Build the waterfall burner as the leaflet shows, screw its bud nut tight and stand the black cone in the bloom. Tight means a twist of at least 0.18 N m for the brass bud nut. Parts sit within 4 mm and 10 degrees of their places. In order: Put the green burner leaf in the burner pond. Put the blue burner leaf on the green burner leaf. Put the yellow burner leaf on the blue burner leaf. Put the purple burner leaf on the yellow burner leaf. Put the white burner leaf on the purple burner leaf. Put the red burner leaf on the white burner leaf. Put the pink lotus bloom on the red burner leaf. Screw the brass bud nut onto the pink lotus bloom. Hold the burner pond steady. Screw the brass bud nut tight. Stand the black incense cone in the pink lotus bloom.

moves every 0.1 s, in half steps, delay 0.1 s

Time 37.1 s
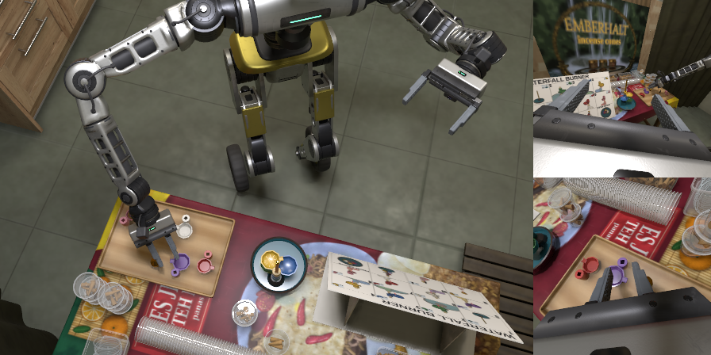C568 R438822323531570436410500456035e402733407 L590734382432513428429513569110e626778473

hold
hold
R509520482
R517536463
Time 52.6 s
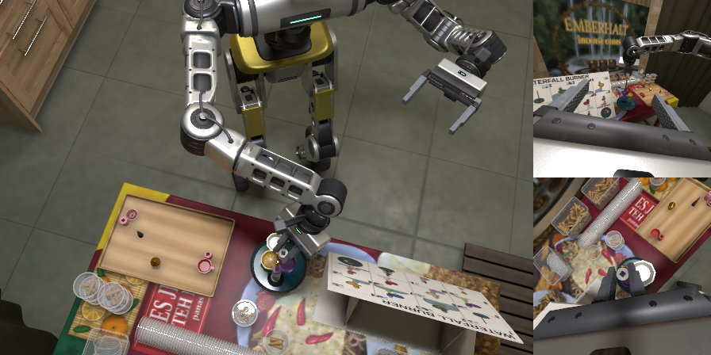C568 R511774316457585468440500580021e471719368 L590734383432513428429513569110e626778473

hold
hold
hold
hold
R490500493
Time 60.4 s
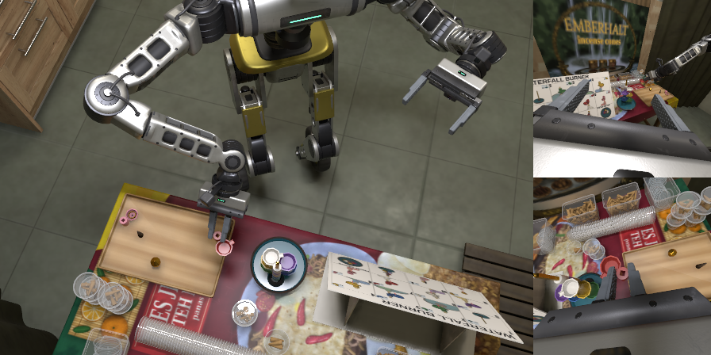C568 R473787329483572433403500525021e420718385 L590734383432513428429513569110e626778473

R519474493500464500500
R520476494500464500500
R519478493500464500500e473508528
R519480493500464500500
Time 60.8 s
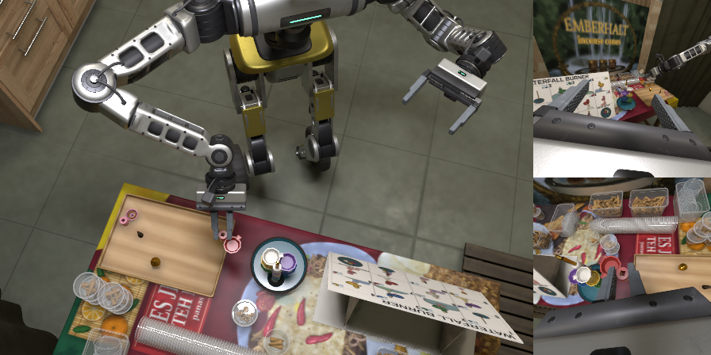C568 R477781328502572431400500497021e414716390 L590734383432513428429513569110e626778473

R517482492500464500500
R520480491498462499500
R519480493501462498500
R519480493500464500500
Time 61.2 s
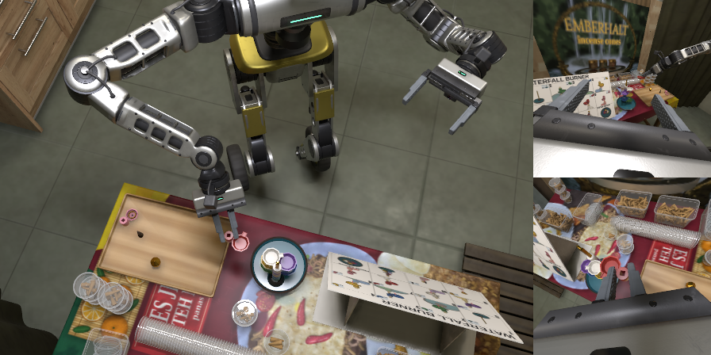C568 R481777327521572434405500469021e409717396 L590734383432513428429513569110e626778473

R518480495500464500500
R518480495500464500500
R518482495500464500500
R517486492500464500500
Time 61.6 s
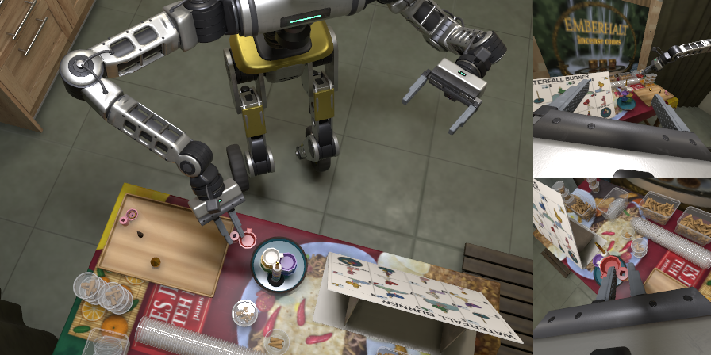C568 R485773325538573443417500445021e408716398 L590734383432513428429513569110e626778473

R517488492500462500500
R518490490500462500500
R519492489498462499500
R518496488498464499500
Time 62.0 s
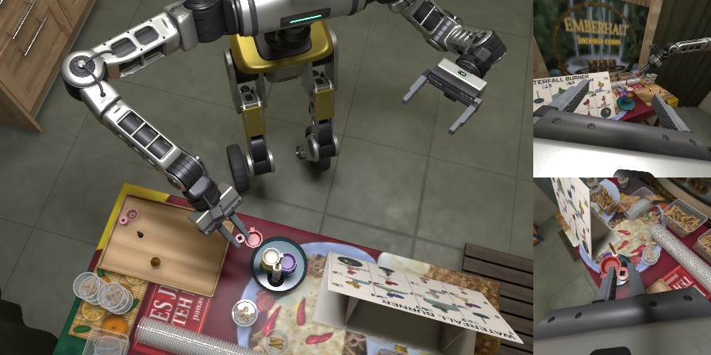C568 R489770323553573456435500424021e409715397 L590734383432513428429513569110e626778473

R516500486500464500500
R516504486499462502500
R517506485500462500500
R515506484500464500500
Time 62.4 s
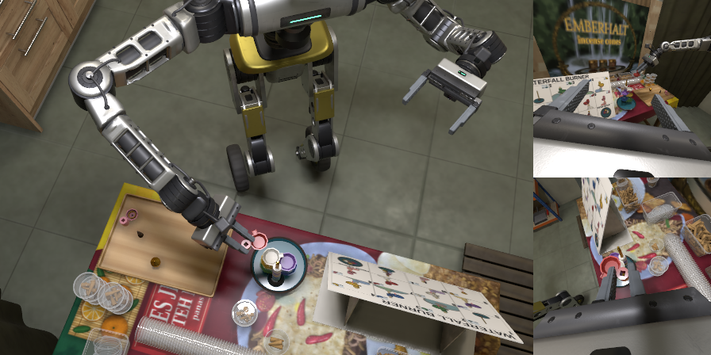C568 R493770320563573472459500409021e413717392 L590734383432513428429513569110e626778473

R515506484500464500500
R515506484498462499500
R514506483497462501500
R514506483499464502500
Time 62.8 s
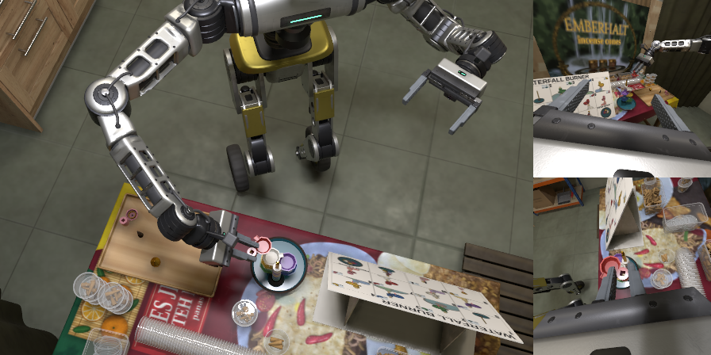C568 R496772316569572491486500401021e421721384 L590734383432513428429513569110e626778473

R513506484500466500500
R509506487500474500500
R505504492499482502500
hold
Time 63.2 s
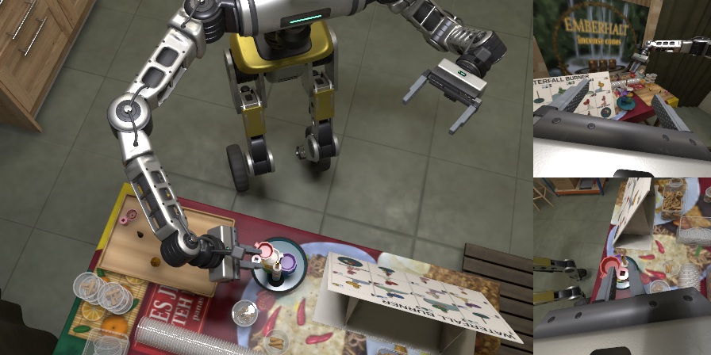C568 R498773313569572506509500400021e432724376 L590734382432513428429513569110e626778473

R501500498500498500500
hold
hold
R524500504
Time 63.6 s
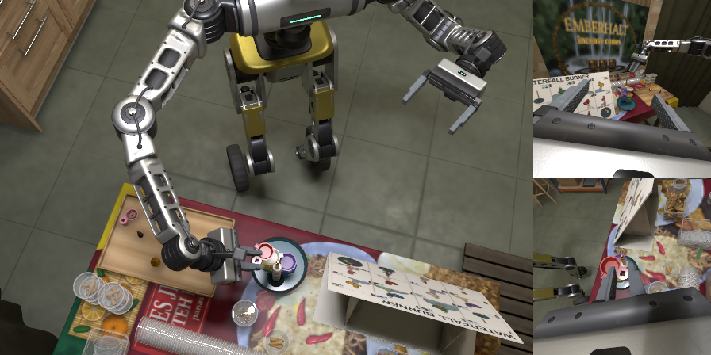C568 R499773313568572508512500401021e435724375 L590734383432513428429513569110e626778473

R546500506
R553502506
R546504503
R529510502
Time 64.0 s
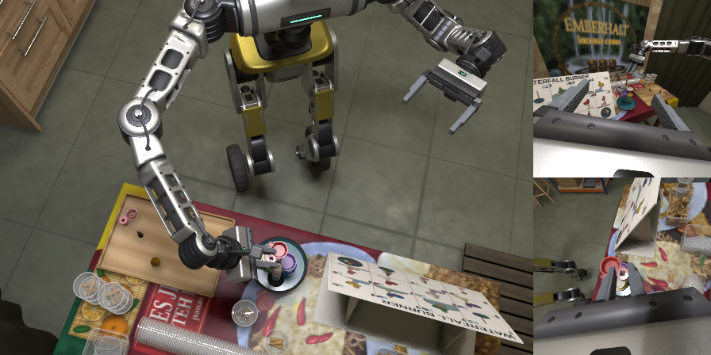C568 R508773314568573508512500401021e437724374 L590734383432513428429513569110e626778473

R512514500
R502518501
R500520500
R500522500
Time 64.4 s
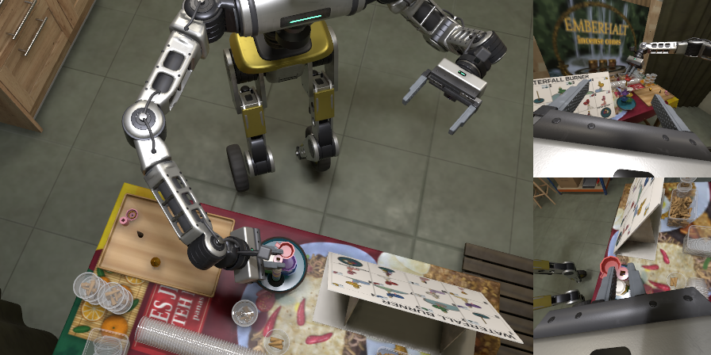C568 R511777314568572508511500401021e439726373 L590734383432513428429513569110e626778473

R500524500
R500530500
R500538500
R500544500
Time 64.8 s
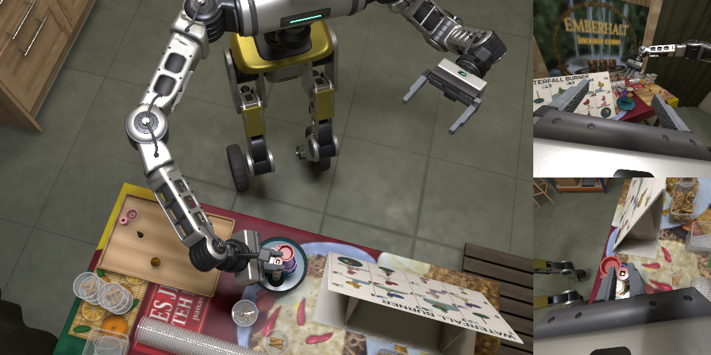C568 R511783314568572508511500401021e440729373 L590734383432513428429513569110e626778473

R500542500
R500532500
R498520499
R500510500
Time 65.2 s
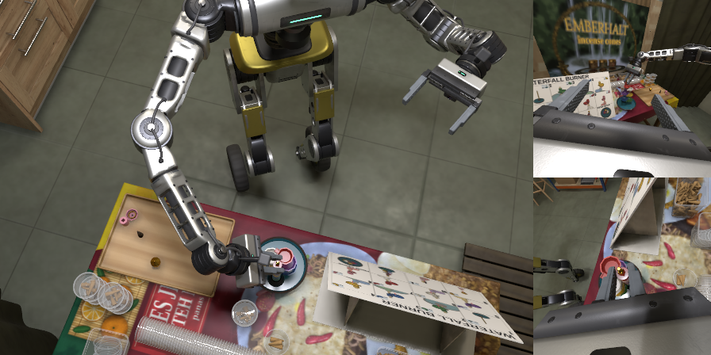C568 R511791314568572508511500401021e442733372 L590734383432513428429513569110e626778473

hold
hold
R500502500500498500514
hold
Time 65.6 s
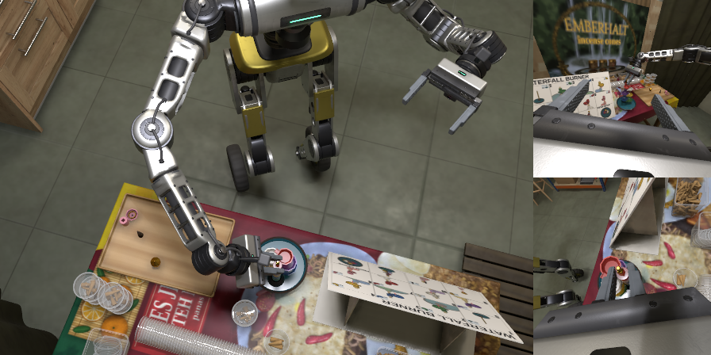C568 R511791314569572508512500401021e442734372 L590734383432513428429513569110e626778473

hold
hold
R491490499
R473474497
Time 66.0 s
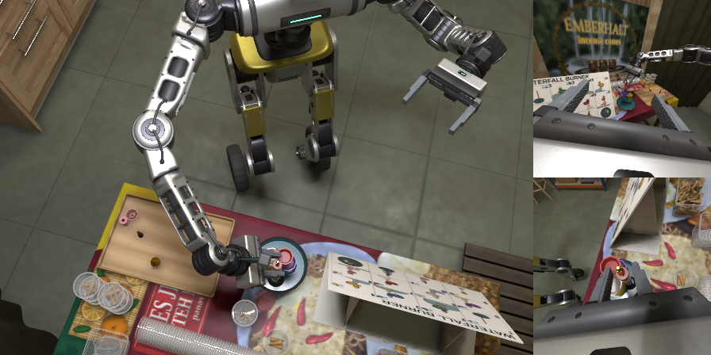C568 R510792314568572508512500401035e442734372 L590734383432513428429513569110e626778473

R451474502500504500500e461478513
R431494515500506500500e441482524
R422524525501510498500
R427554536501512498500
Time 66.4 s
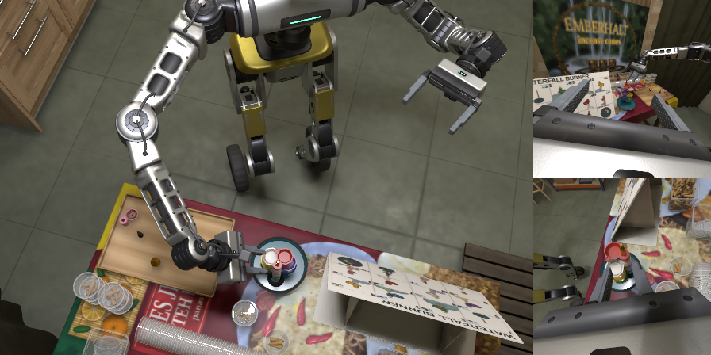C568 R498789316569572506509500400035e434731375 L590734383432513428429513569110e626779473

R433574540500512500500
R434576539500512500500
R432572539500514500500
R427566539500514500500
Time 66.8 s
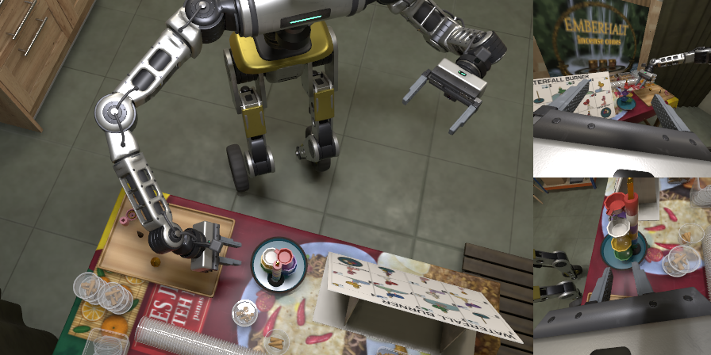C568 R483804324569572499499500400035e421735385 L590734383432513428429513569110e626778473

R422560540500516500500
R417554539500518500500
R412546536500518500500
R407538533502518501500
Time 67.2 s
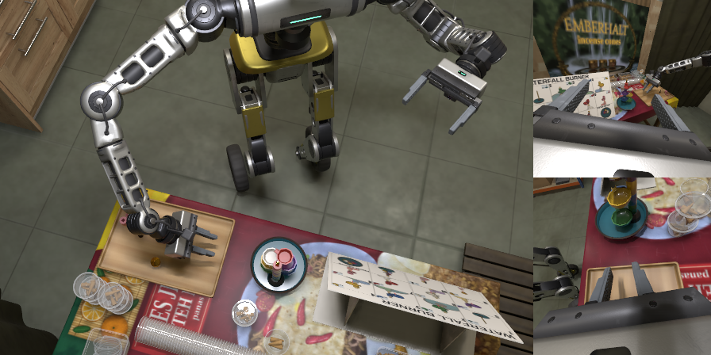C568 R466817333569572490486499401035e411738395 L590734383432513428429513569110e626778473

R402528534502520501500
R400518533500522500500
R398510532500522500500
R397504533500522500500
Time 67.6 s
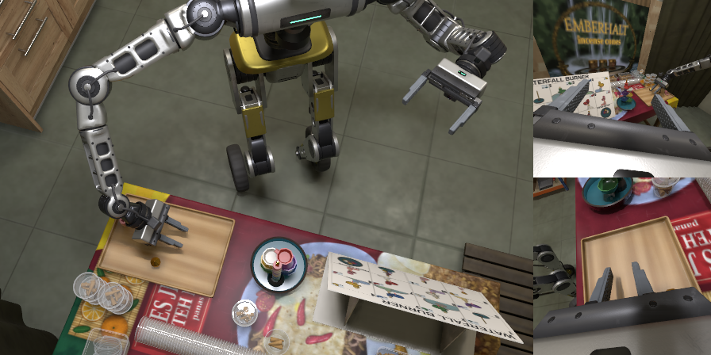C568 R444823340566572479470500404035e403737406 L590734383432513428429513569110e626778473

R398498536500524500500
R399490537500524500500
R403482539502526501500
R403476542502526501500
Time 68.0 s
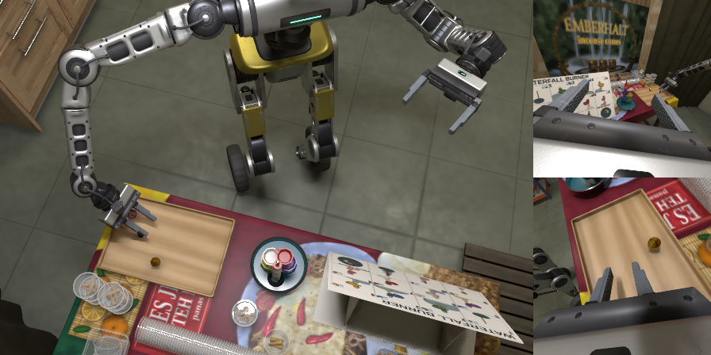C568 R421821348561572468453500412035e398732415 L590734383432513428429513569110e626778473

R405476543500526500500
R408480543500528500500
R430498531502524501500
R465526513502512501500
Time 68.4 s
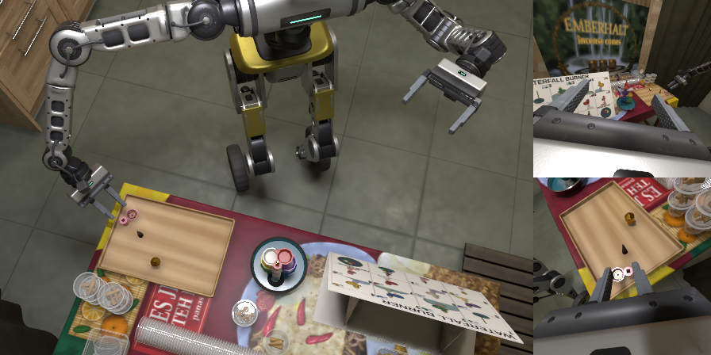C568 R401817358553573456436500423035e395724424 L590734383432513428429513569110e626778473

R493534500500504500500
hold
R500504500
hold
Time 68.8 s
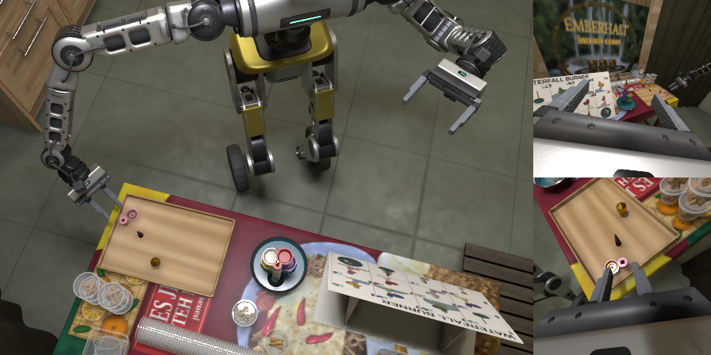C568 R398821358551573454433500426035e395726423 L590734383432513428429513569110e626778473

hold
R513520487
R527538477
R528540475
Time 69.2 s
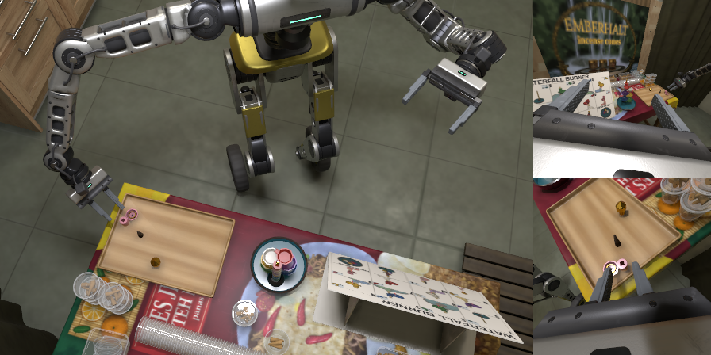C568 R400824356551573454433500425035e396728422 L590734383432513428429513569110e626778473

R519528481
R511514490
hold
hold
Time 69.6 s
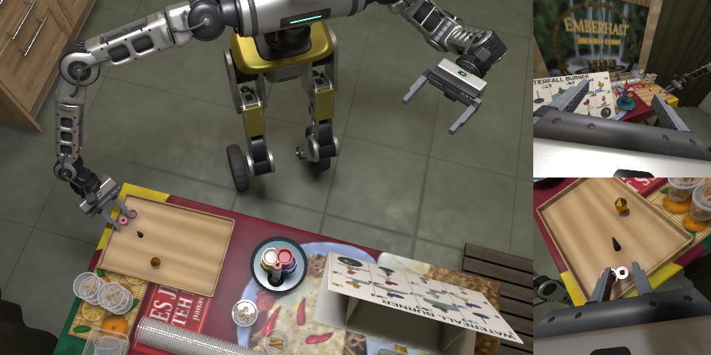C568 R404829353551573454433500425035e397733417 L590734383432513428429513569110e626778473

R500500500500500500466
hold
hold
hold
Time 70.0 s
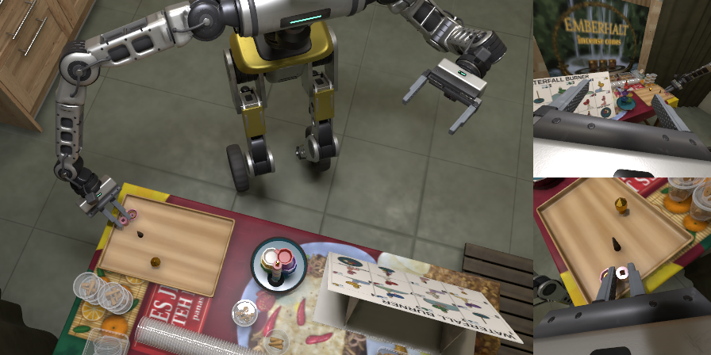C568 R404829353551573454433500425020e397733417 L590734383432513428429513569110e626778473

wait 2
R500476500
R504450500
R521430501500498500500
R543422504
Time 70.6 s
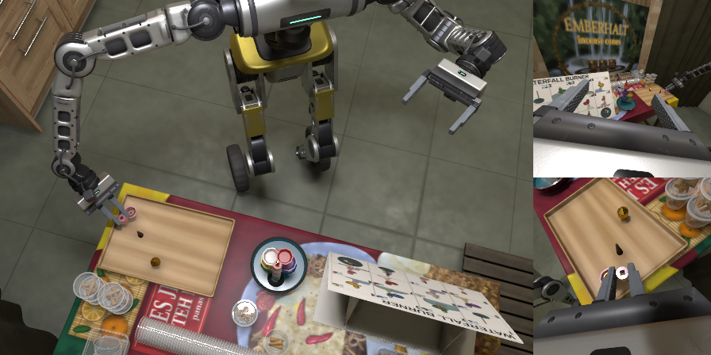C568 R405822353551573455433500425020e396729420 L590734383432513428429513569110e626778473

R566428505500496500500e489454550
R585440505500494500500e493468543
R593450501499492497500e498476525
R593452493499492497500
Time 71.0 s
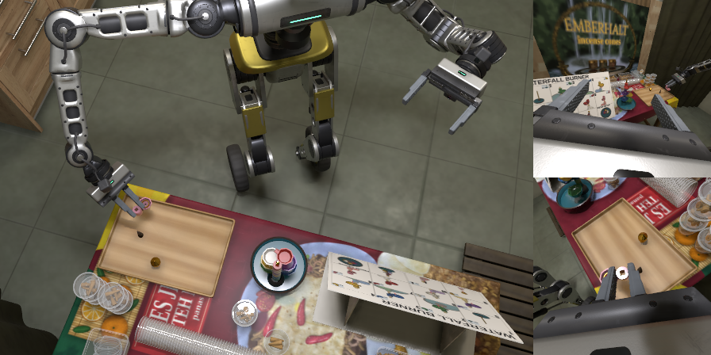C568 R421807354552573456436500423020e394719430 L590734383432513428429513569110e626778473

R592454483501490498500
R593452474500486500500
R591456466500484500500
R589458462501484498500
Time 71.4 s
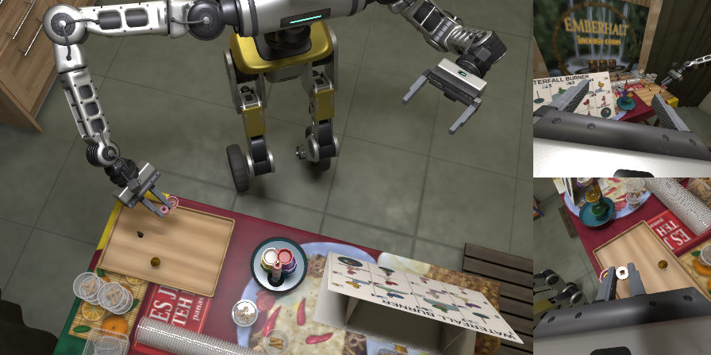C568 R441797350556573461443500418020e394716429 L590734383432513428429513569110e626778473

R586460456501482498500
R585460453500482500500
R585462453500484500500
R584464452498486499500
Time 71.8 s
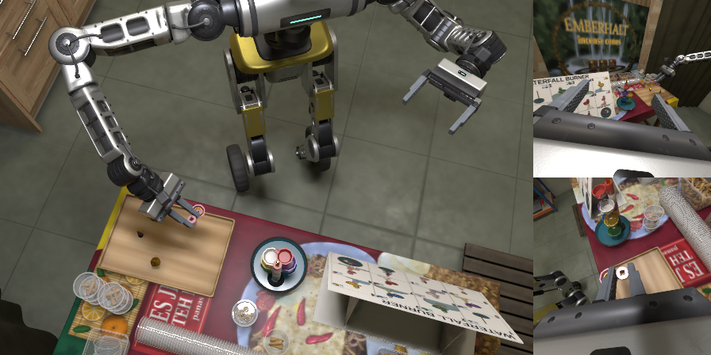C568 R460788340561573469455500411020e396724420 L590734383432513428429513569110e626778473

R585466450498486499500
R585466450500486500500e545546424
R586468448500486500500e554536421
R586468448499488502500
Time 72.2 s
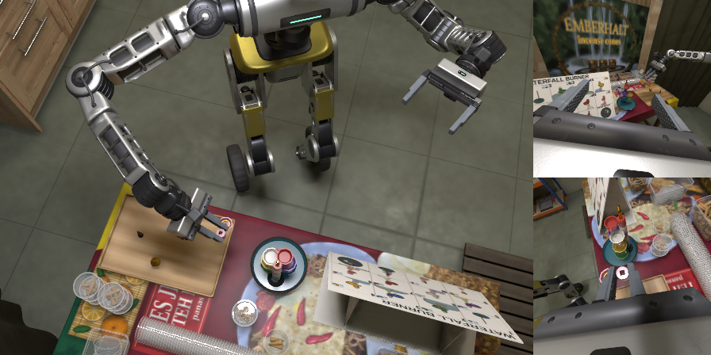C568 R479781329565573476465500406020e404736405 L590734383432513428429513569110e626778473

R585470450500490500500
R581472452500490500500
R563478462
R543486473498496499500
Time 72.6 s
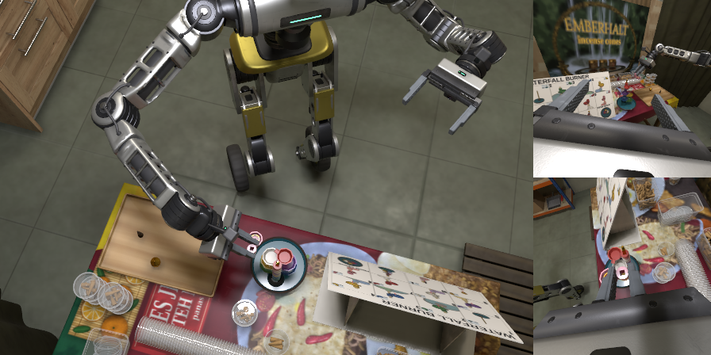C568 R497774318566573482473501404020e418742389 L590734382432513428429513569110e626778473

R520492487
hold
R500500500
hold
R503500499
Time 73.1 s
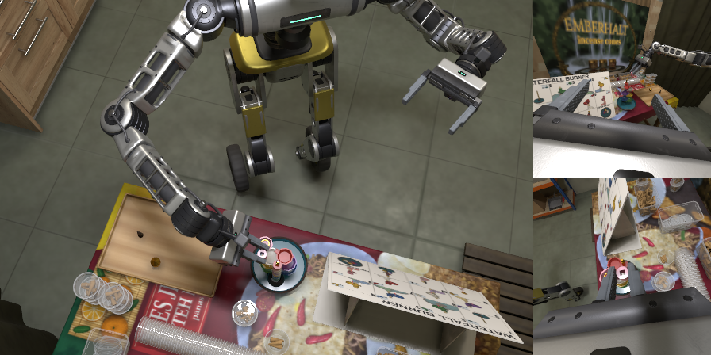C568 R501773316566573482474500403020e424742384 L590734383432513428429513569110e626778473

R517500496
R532500492
R540504490501500503500
R537506491
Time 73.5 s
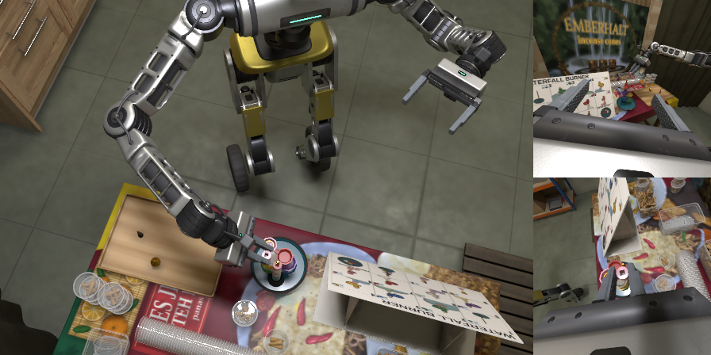C568 R505773315567573483474500403020e426742382 L590734383432513428429513569110e626778473

R522510495
R508512498
R501516498
R500520500
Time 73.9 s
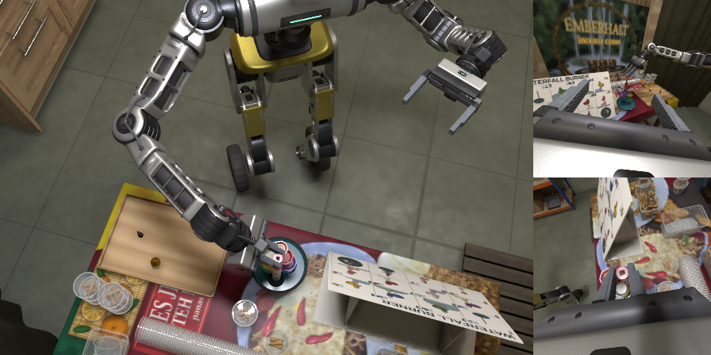C568 R510775314566573483474500403020e430743380 L590734383432513428429513569110e626778473

R500524500
R500524500
R500528500
R502530501
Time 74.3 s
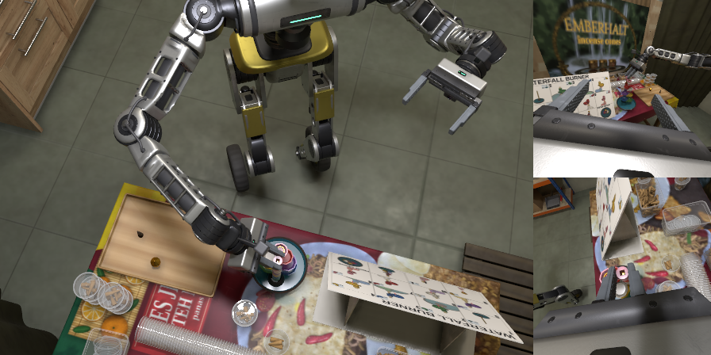C568 R510780313566573483474500403020e431745380 L590734383432513428429513569110e626778473

R500524500
R500516500
hold
R500502500
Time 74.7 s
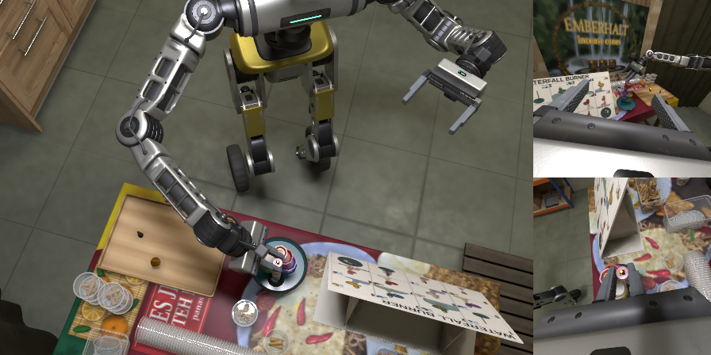C568 R510785314566573483474500403020e431747381 L590734383432513428429513569110e626778473

hold
hold
R500502500500500500514
hold
hold
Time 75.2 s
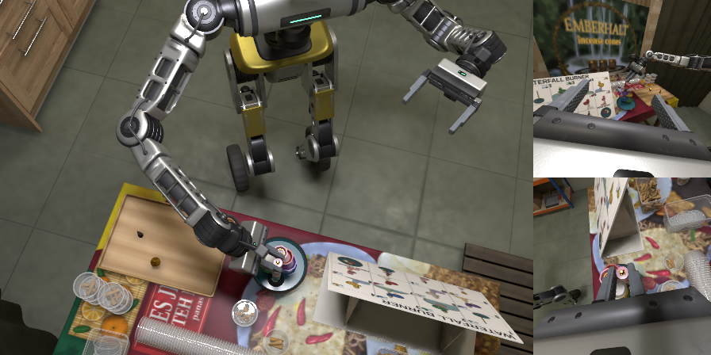C568 R510785314566573483474500403022e431747381 L590734383432513428429513569110e626778473

hold
R491490503
R477472506
R454464513501494503500
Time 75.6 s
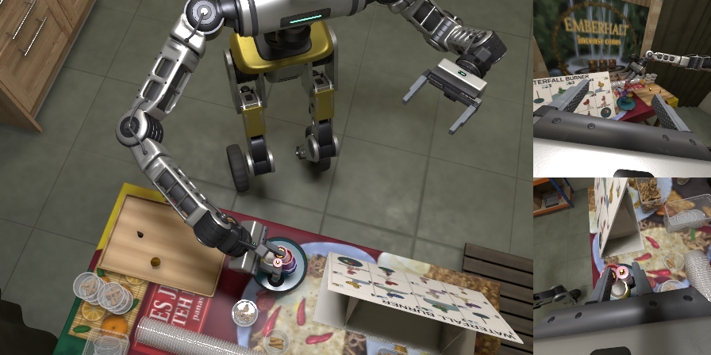C568 R510785314566573483474500403034e430747381 L590734383432513428429513569110e626778473

R429470521503486509500
R416486527505480515500
R418508528504474519500
R422524525502472523500
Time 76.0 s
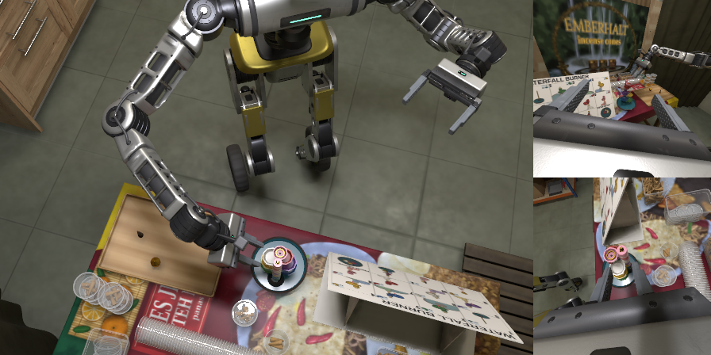C568 R496779318562578489483500401034e423742385 L590734383432513428429513569110e626778473

R421530523502472523500
R419532519501472524503
R421534515499470523500
R422536514498470522500
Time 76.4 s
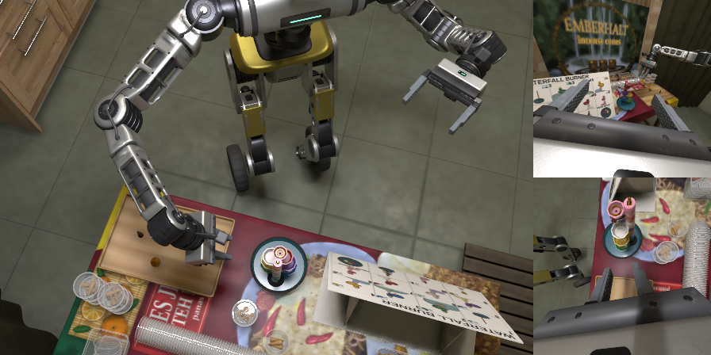C568 R478785323549587502504500400038e420740387 L590734383432513428429513569110e626778473

R420538513496472524500
R420540510496472524500
R419540507495472523500
R421542504493472522500
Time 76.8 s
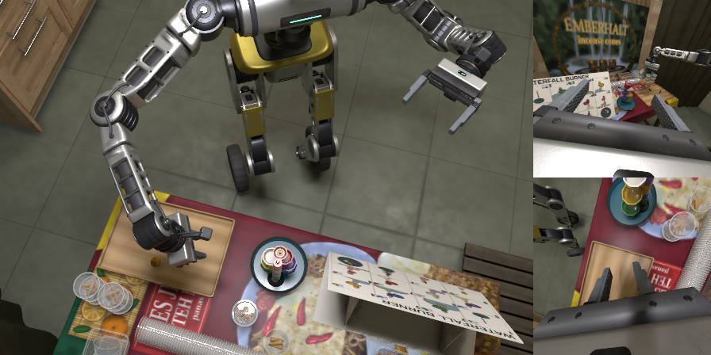C568 R460793326531594509526500404037e418740388 L590734383432513428429513569110e626778473

R421544501490470522500
R420544498489470521500
R421546497489472521500
R425554494490474520503
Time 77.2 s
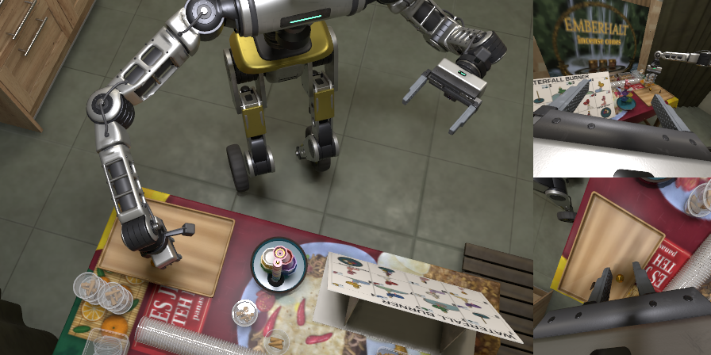C568 R443803326514599507547500412037e415740391 L590734383432513428429513569110e626778473

R431564493489476517500
R448564495490482512500
R475554498494490506500
R494538498
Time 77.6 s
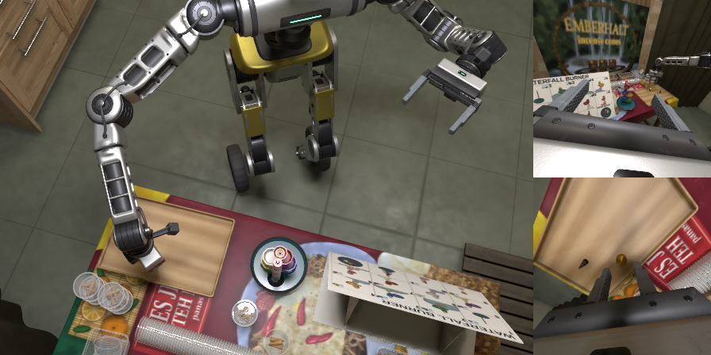C568 R428816325501600501562500422040e414743393 L590734383432513428429513569110e626778473

hold
R500502500
hold
hold
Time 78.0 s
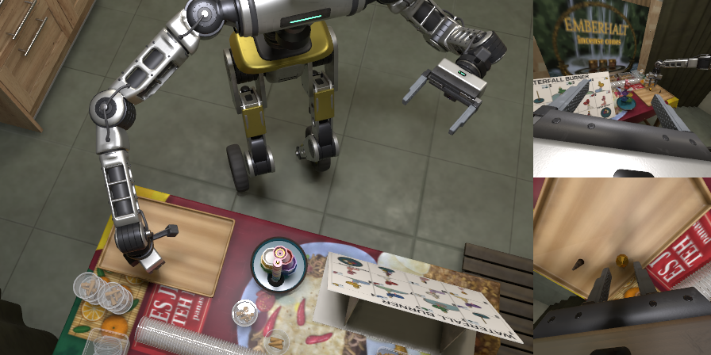C568 R427821325500600500564500423040e415745393 L590734383432513428429513569110e626778473

R500528500
R498554499
R501554498
R501538498
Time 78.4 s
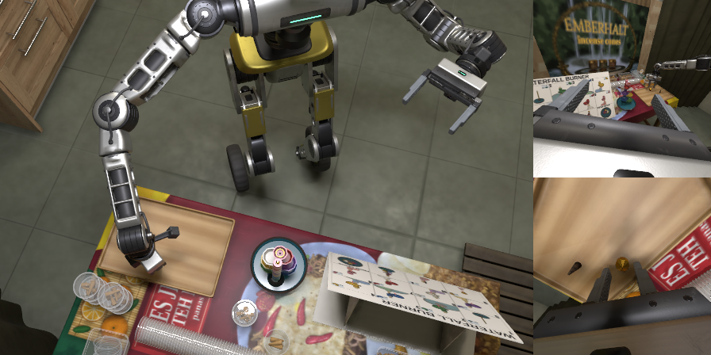C568 R427827325500600500563500423040e417747392 L590734383432513428429513569110e626778473

R499520502
hold
R498500499
R500500500500500500460
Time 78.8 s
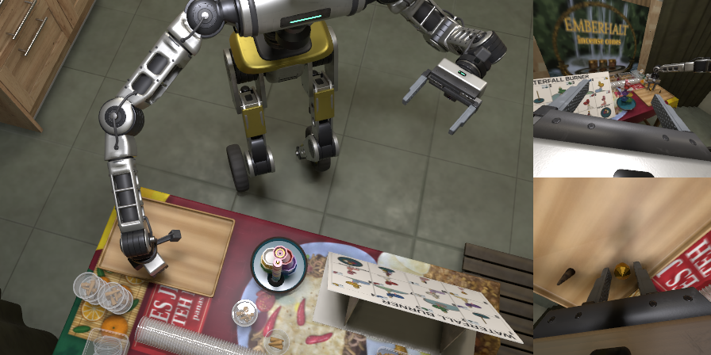C568 R427832325500600500563500423040e419750391 L590734383432513428429513569110e626778473

hold
hold
hold
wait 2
R500476500
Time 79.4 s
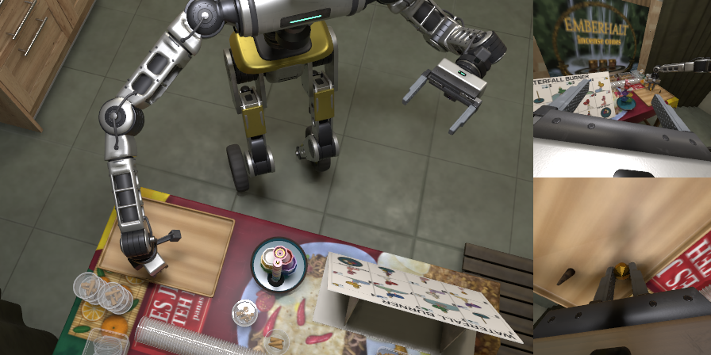C568 R427832325500600500563500423026e419750391 L590734383432513428429513569110e626778473

R503450499
R517430506500492500500
R538420515502484501500
R559426524500476500500
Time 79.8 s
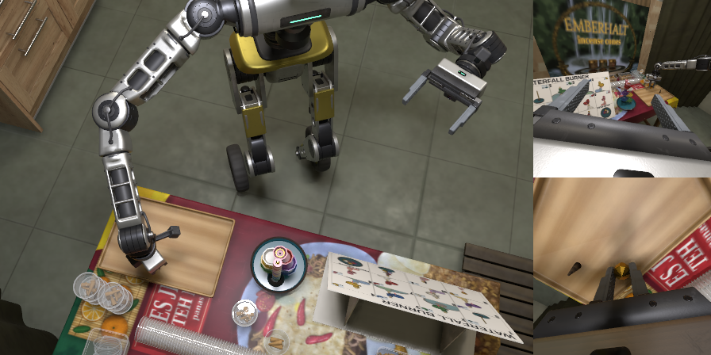C568 R428823325500600500565500424026e415745393 L590734383432513428429513569110e626778473

R576438530500468500500e485470505
R584444528502466501500e497480498
R586444522503466499500e508488488
R587448513501464498500
